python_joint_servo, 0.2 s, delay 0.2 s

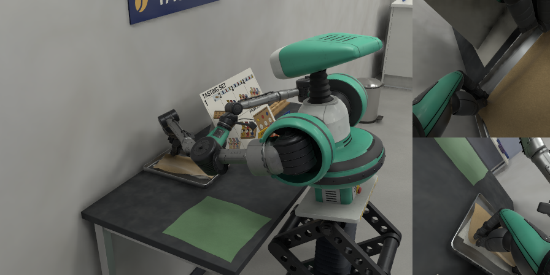R joints 80 57 -83 111 96 -47 -46, 474 -85 852, 20 6 -98, 2 100 6, 0, tips 11 41 126, 22 49 125, 4 52 126, -10 42 58, -21 41 52. L joints 79 -1 -60 43 73 -61 -65, 659 -88 849, 34 5 -94, 3 100 7, 0, tips 16 -45 124, 25 -52 126, 6 -45 123, -10 -42 57, -22 -41 52. Torso joints 211. Base. Camera -283 1263 1676, 46 -78 -42, -87 -49 -3
right.servo_j([1.403, 0.991, -1.442, 1.941, 1.675, -0.822, -0.805])
right.gripper.move(0.000)
right.move_thumb(0.011, 0.041, 0.126)
right.move_index(0.022, 0.049, 0.125)
right.move_middle(0.004, 0.052, 0.126)
right.move_ring(-0.010, 0.042, 0.058)
right.move_little(-0.021, 0.041, 0.052)
left.servo_j([1.376, -0.025, -1.044, 0.758, 1.266, -1.062, -1.141])
left.gripper.move(0.000)
left.move_thumb(0.016, -0.045, 0.124)
left.move_index(0.025, -0.052, 0.126)
left.move_middle(0.006, -0.045, 0.123)
left.move_ring(-0.010, -0.042, 0.057)
left.move_little(-0.022, -0.041, 0.052)
torso.move(0.211)
base.move(0.000, 0.000, 0.000)

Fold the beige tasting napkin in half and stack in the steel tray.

right.servo_j([1.405, 0.982, -1.438, 1.928, 1.681, -0.827, -0.811])
right.gripper.move(0.022)
right.move_thumb(0.015, 0.029, 0.124)
right.move_index(0.024, 0.065, 0.125)
right.move_middle(0.007, 0.066, 0.125)
right.move_ring(-0.010, 0.041, 0.064)
right.move_little(-0.021, 0.039, 0.058)
left.servo_j([1.387, -0.033, -1.040, 0.741, 1.270, -1.067, -1.149])
left.gripper.move(0.021)
left.move_thumb(0.015, -0.027, 0.125)
left.move_index(0.023, -0.064, 0.125)
left.move_middle(0.007, -0.064, 0.125)
left.move_ring(-0.010, -0.041, 0.064)
left.move_little(-0.021, -0.039, 0.059)
